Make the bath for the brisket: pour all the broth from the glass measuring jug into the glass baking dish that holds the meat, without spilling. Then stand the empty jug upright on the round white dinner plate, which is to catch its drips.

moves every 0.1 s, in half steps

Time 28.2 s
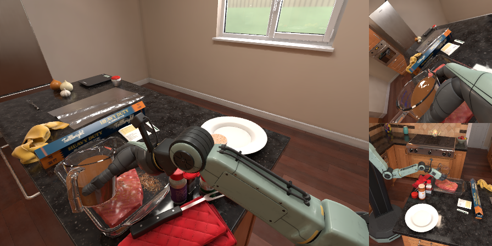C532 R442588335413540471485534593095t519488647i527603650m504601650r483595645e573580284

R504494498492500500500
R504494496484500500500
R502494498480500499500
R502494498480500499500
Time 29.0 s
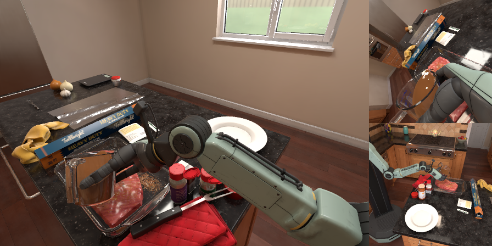C532 R442587334413533463487556582095t520488648i527603650m504601650r483595645e570578287

R504494500486498498500
R504494500486498498500
R504494500486500498500
R502492500486500498500
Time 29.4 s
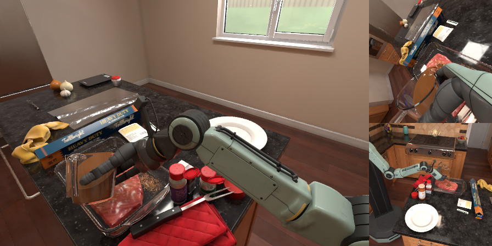C532 R442587334414531460487563577095t520488647i527603650m504601650r483595645e569577289

R502494500486500498500
R502494500486500500500
R504496500486500498500
R502492502486500498500
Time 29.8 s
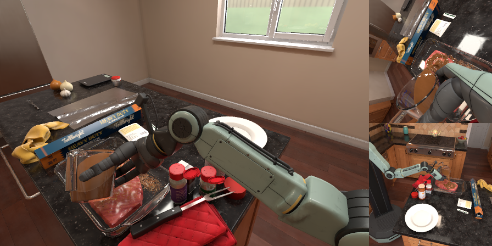C532 R442587334414527457488572569095t520488648i527603650m504601650r483595645e568576291

R502492502486500500500
R502492502486500500500t501528505
R504494502486500498500
R504494502486500498500
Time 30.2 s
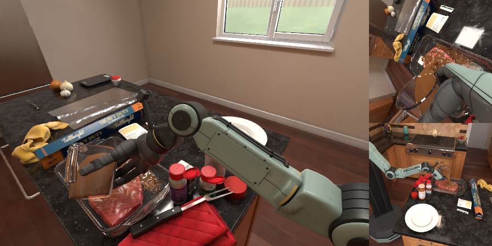C532 R442586334414523454489579561095t520488647i527603650m504601650r483595645e566574294

R502496502486500498500
R500494502486500498500
R502496502488500498500
R502496502488500500500
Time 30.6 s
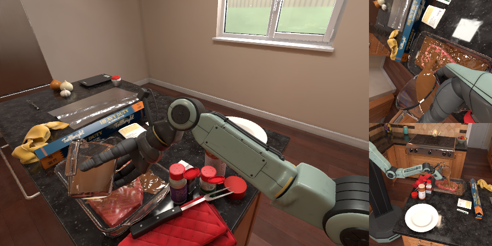C532 R442586334415520452490584553095t519488647i527603650m505601650r483595645e565573296

R502496504486500498500
R502496504486498498500
R502496504486498498500
R502498502486500498500
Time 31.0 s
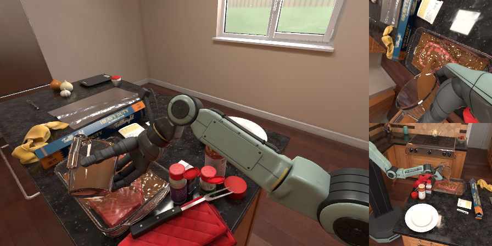C532 R442586335415515450490590543095t520488647i527603650m505601650r483595645e564571299

R502496502486500500500t500527505i500476498
R502498504486500498500
R502496506486500498500
R502496504486500498500
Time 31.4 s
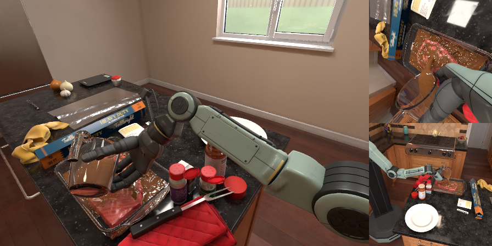C532 R442586336415510448491594533096t520487647i527603650m505601650r483595645e563569301

R502498504486500498500
R502496504486500498500
R502494504488500500500
R500496504488500500500
